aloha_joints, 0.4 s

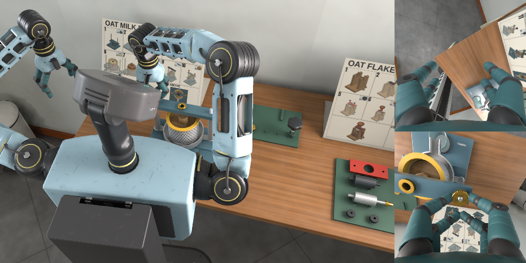R joints 144 2 -126 92 -32 70 146, 410 26 246, 1 0 -100, -7 100 0, 22, tips 18 -19 130, 19 19 131, -19 5 126, -19 -6 126. L joints 110 73 -85 111 -75 111 3, 401 330 270, 0 0 -100, 79 -61 0, 84, tips 18 50 131, 19 -50 131, -19 -50 131, -19 50 131. Torso joints 690. Base. Camera -347 -228 1083, 59 9 -80, 13 -99 -2
[1.927, 1.280, -1.481, 1.940, -1.310, 1.934, 0.049, 0.75, 0.018, 0.050, 0.131, 0.019, -0.050, 0.131, -0.019, -0.050, 0.131, -0.019, 0.050, 0.131, 2.509, 0.034, -2.193, 1.600, -0.566, 1.214, 2.549, 0.20, 0.018, -0.019, 0.130, 0.019, 0.019, 0.131, -0.019, 0.005, 0.126, -0.019, -0.006, 0.126, 0.690, 0.000, 0.000, 0.000]

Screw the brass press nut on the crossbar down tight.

[1.926, 1.280, -1.481, 1.939, -1.310, 1.933, 0.049, 0.75, 0.018, 0.050, 0.131, 0.019, -0.050, 0.132, -0.019, -0.050, 0.131, -0.019, 0.050, 0.131, 2.473, 0.049, -2.151, 1.590, -0.611, 1.239, 2.375, 0.21, 0.018, -0.021, 0.130, 0.019, 0.021, 0.131, -0.019, 0.007, 0.126, -0.019, -0.008, 0.126, 0.690, 0.000, 0.000, 0.000]
